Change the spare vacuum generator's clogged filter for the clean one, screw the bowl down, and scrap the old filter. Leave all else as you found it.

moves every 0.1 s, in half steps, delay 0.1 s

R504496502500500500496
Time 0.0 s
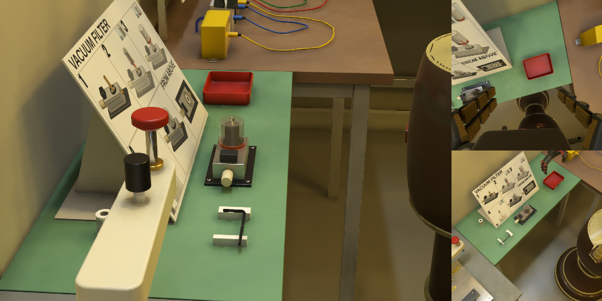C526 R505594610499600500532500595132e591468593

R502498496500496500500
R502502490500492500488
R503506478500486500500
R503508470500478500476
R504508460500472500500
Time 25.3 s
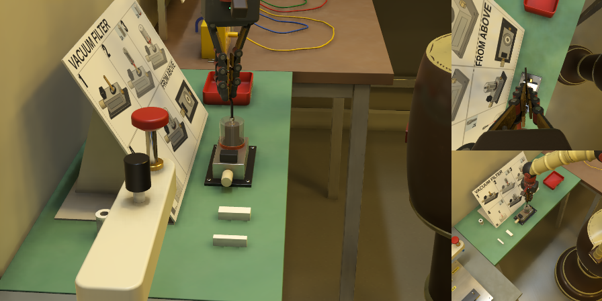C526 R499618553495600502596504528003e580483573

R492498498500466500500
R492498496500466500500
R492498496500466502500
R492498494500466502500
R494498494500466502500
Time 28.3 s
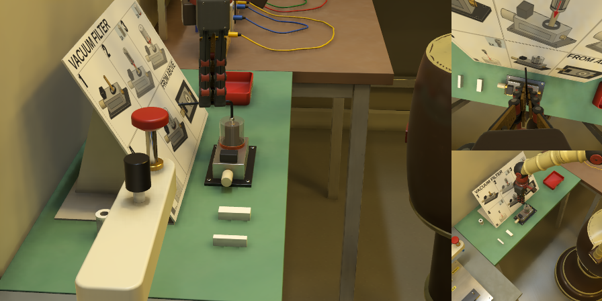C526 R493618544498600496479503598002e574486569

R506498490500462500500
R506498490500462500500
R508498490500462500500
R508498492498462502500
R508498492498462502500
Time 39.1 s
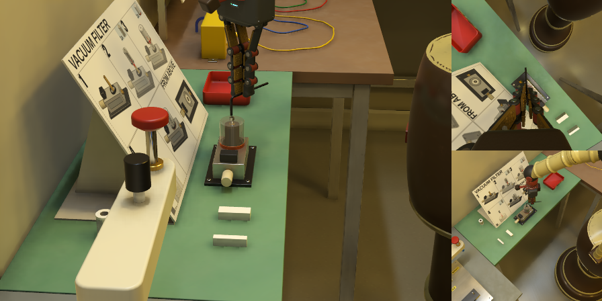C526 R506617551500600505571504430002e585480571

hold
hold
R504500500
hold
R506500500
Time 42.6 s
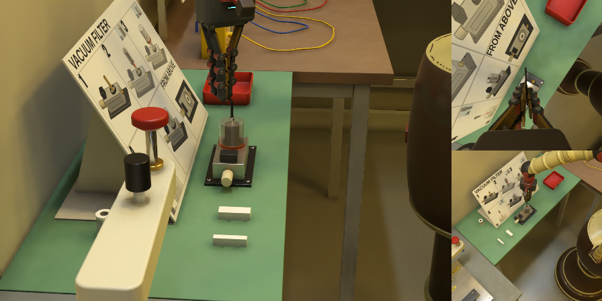C526 R497618553496600501586503552002e579483572

R492496496498460502500
R492496494500460502500
R494496494500460500500
R494496492500458500500
R496496492500458500500
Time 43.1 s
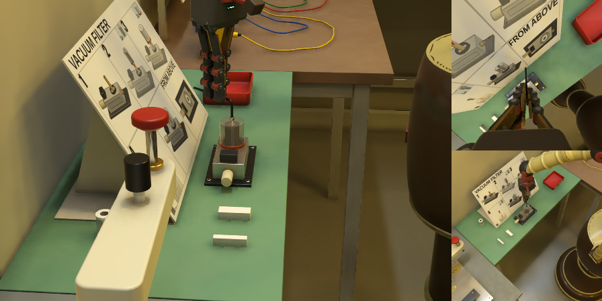C526 R495618551496600499562504578002e577484572

R496496492500460502500
R498496490500460502500
R498496490498460500500
R500496490500458500500
R501496488498458500500
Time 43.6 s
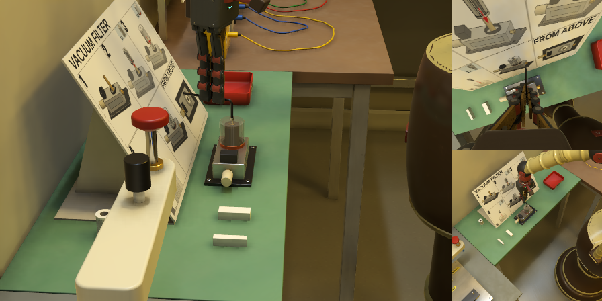C526 R493618548496600497531504595002e576485571

R503496488500458500500
R503498488500460500500
R505498488500460498500
R505498488498460498500
R507498488498460498500
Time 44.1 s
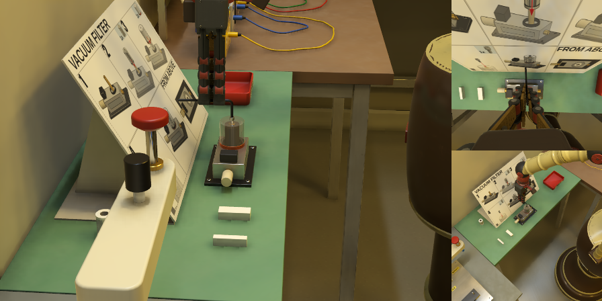C526 R493618545497600496496503600003e575485570

R506498490498460500500
R508498490500460500500
R508500490500458500500
R508500490500458498500
R508500490500460498500
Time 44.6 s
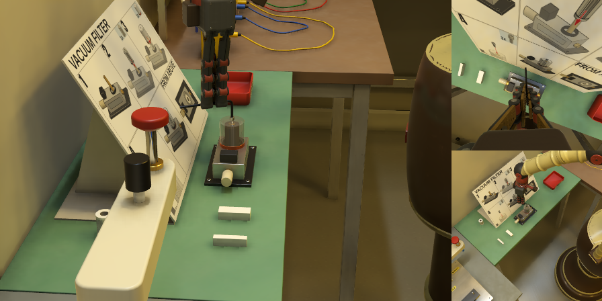C526 R493618543498600495461504592002e574486569

R510498490500460500500
R510498490500460500500
R512498491500458500500
R512498491500458498500
R512498493500460500500
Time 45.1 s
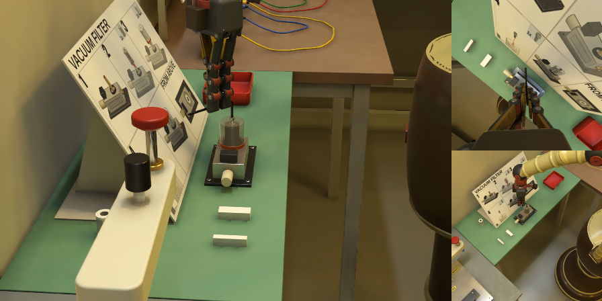C526 R495618540500600496431503572002e575486567

R512498495498464500500
R510498498498476500500
R506498500
hold
hold
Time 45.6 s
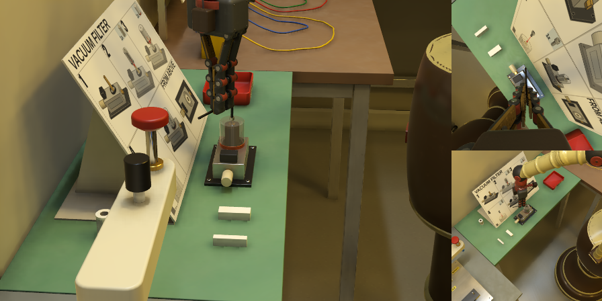C526 R496618539501600495419504559002e575486567

R508498498500484500500
R510498496500468500500
R512498497500460500500
R512498497500460500500
R514498497500460500500
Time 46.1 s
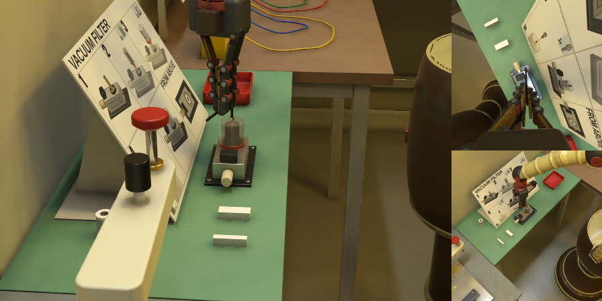C526 R498618538503600496407504537002e575485566

R514498497500460500500
R516496499500458500500
R516496499500458500500
R516496501500460500500
R516496501500460500500
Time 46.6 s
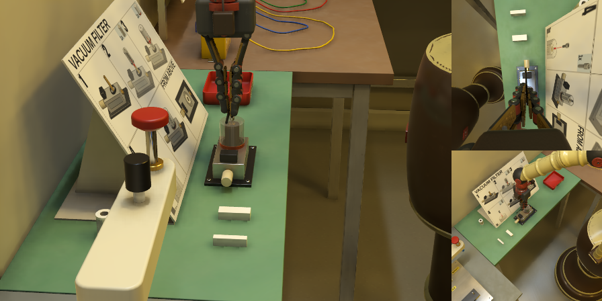C526 R501618538503600497400503502002e577485566

R516496503500460500500
R516496503500460498500
R516496503500460498500
R514496505500460498500
R514496505500460500500
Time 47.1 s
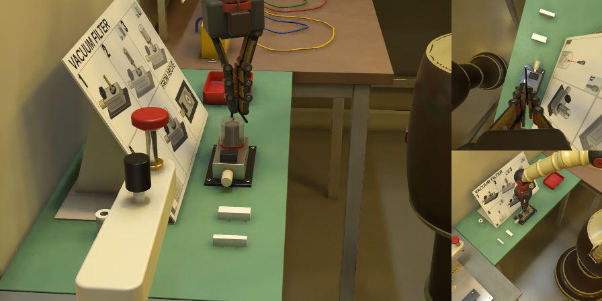C526 R504618538505600499406504467003e579484566

R514496507500460500500
R514498507500458500500
R514498509500458500500
R512498509500460500500
R512498511500460498500
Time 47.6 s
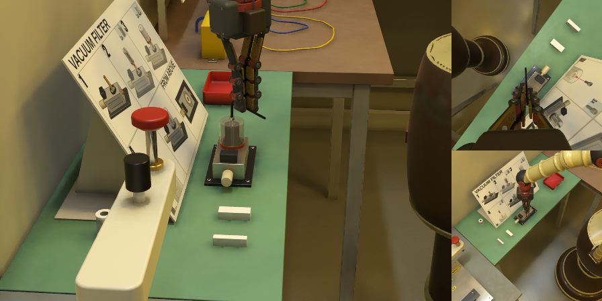C526 R506618539504600501423504436002e581483566

R512498511500460498500
R512498511500458500500
R512498511500458500500
R509498512500460500500
R507498512500460498500
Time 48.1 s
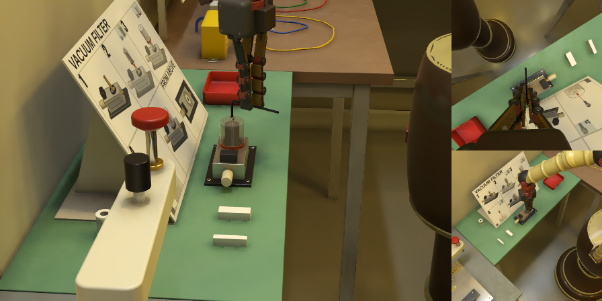C526 R508618542504600502450504413002e582482567

R507498514500460500500
R507498514500460500500
R505498514500460500500
R505498512500464500500
R503498512500470500500
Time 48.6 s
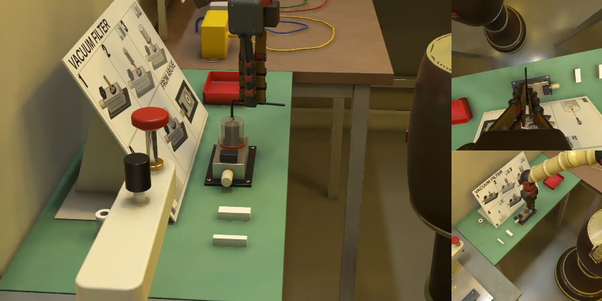C526 R509618544504600503483504402002e583481568

R504498508500478500500
R504498506500484500500
hold
hold
hold
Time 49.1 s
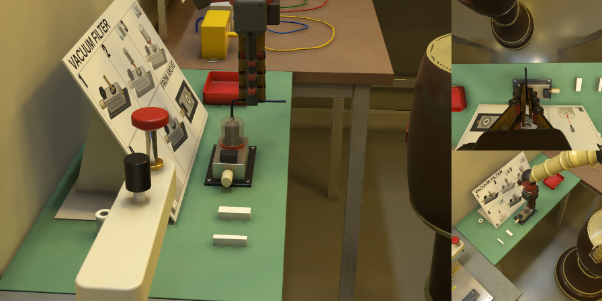C526 R509618545503600503495504400002e584481569

R502496500500506498500
R502494498500512498500
R502492496500516500500
R502490496500516502500
R502488496500516502500
R502488496500520500500
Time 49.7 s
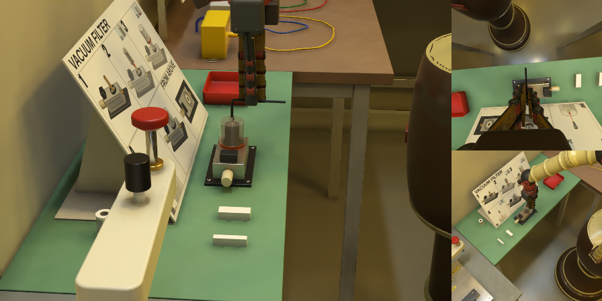C526 R509617544503600503484504401002e584481568

R498490494500528500500
R498492492500534500500
R498494492500534500500
R500496492500534500500
R498496492500540500500
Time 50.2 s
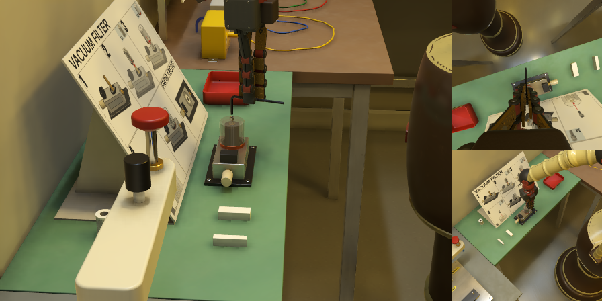C526 R508616543504600502460504408002e583481568

R495496488500552500500
R489494485500566502500
R485496483500578500500
R483496485500586500500
R480496489500588500500
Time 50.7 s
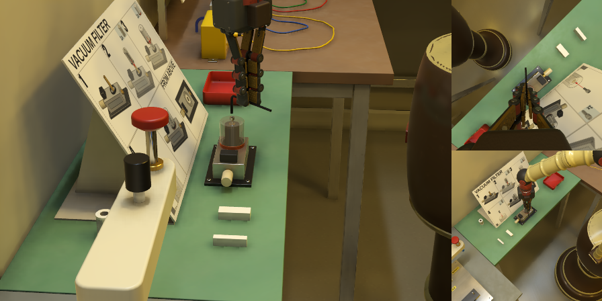C526 R506616539505600500419504442002e580482566

R478496493500586502500
R478496497500586502500
R476494501500586502500
R476494505498588500500
R478498509498588500500
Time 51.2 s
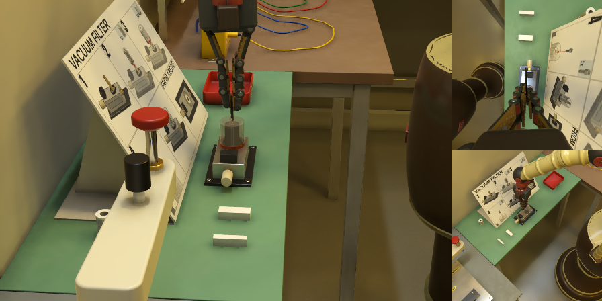C526 R500616538503600497401504513002e577484566

R479498511500586500500
R483496513500586502500
R485494515500586502500
R487496521500588500500
R489496524500588500500
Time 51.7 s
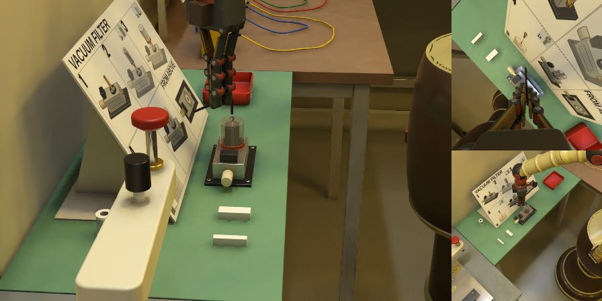C526 R495616540500600495437504578002e575484568

R493496526500586500500
R497494526500586500500
R501494528500586500500
R503496528500588500500
R507496526502588500500
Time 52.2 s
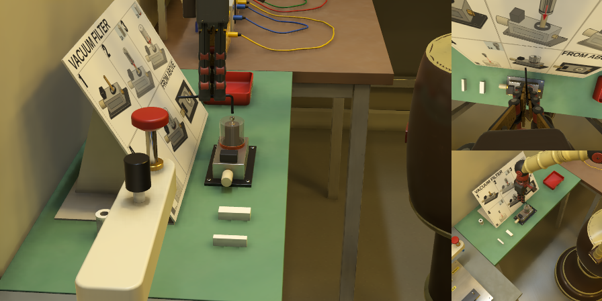C526 R493616546497600496507504600002e576483571

R511498525502586500500
R515498523500586500500
R519498521500586500500
R521496519500588500500
R525496517500588500500
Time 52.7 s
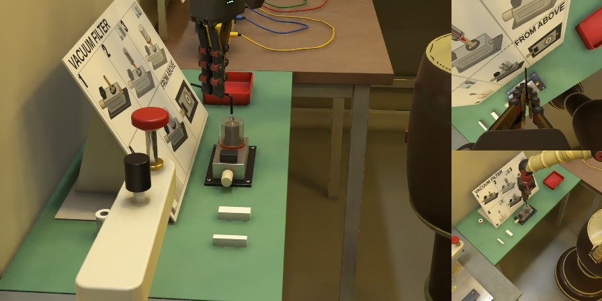C526 R495616552496600499573504568002e579482572

R527496513500588500500
R528494511500586500500
R526494505500586500500
R528494501500586500500
R528496497500588500500
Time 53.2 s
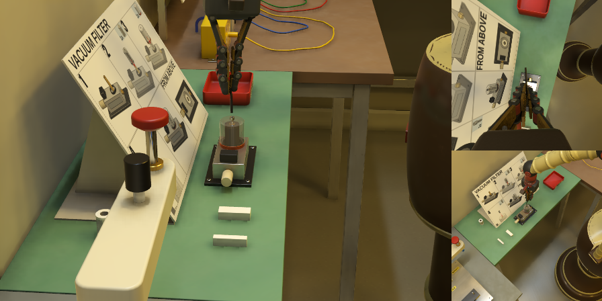C526 R501616554496600503600504499003e583480573

R526496493500586500500
R524500491500576498500
R520500491500564500500
R514500493500548500500
R512500495500534500500
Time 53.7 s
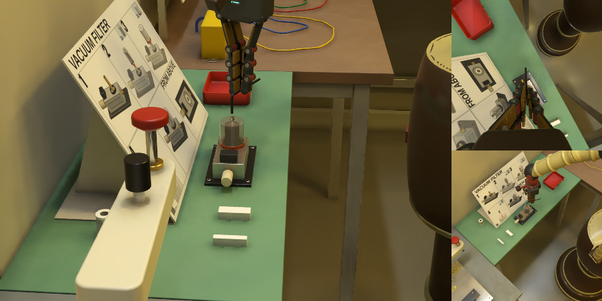C526 R506616552499600505579504438002e585479572

R508500496500518500500
hold
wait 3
R502498502
R502500500
R502502500
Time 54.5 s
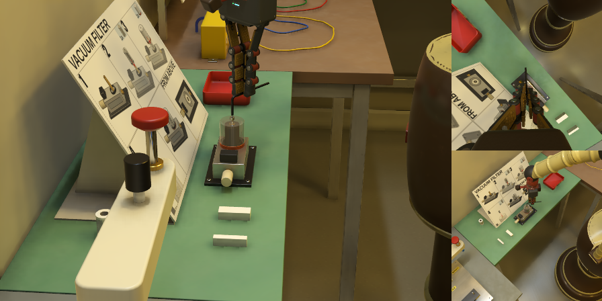C526 R507617551499600505571504430002e584479571

R504502500
R504502502
R504502502
R504502502500502500500
Re498522498
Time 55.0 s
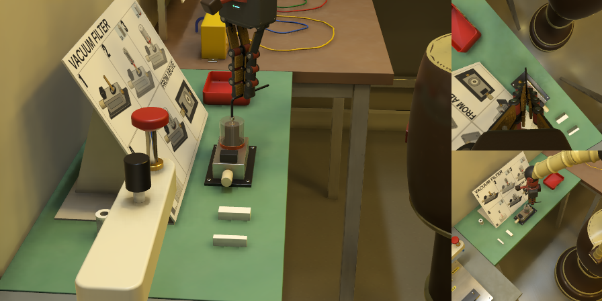C526 R507618551499600504571504430002e584479571

R502502502
hold
hold
R502500502
R502498502
R504496502
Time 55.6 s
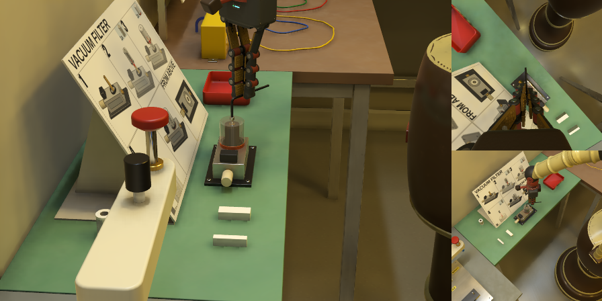C526 R507618551499600504571504429002e585480571

R504494502
hold
hold
hold
hold
R502498502
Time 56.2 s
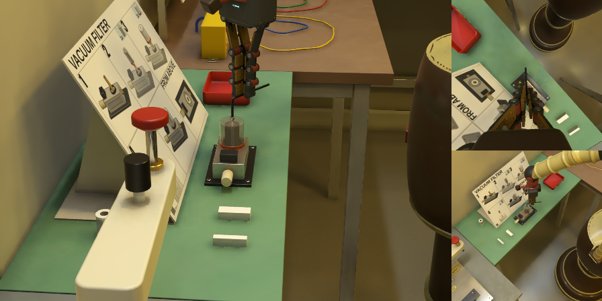C526 R507617551499600505571504429002e585480571

R502500502500498500500
R502500502500494500500
R502500504500490500500
R502500504500488500500
R500500504500486500500
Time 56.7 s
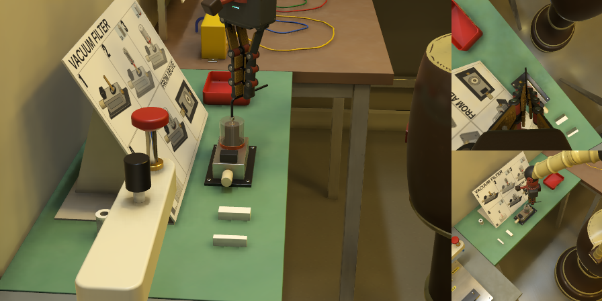C526 R506618552499600505575504434002e584480571

R500498504500486500500
R500498504500484500500
R500498504500486500500
R500498504500490500500
hold
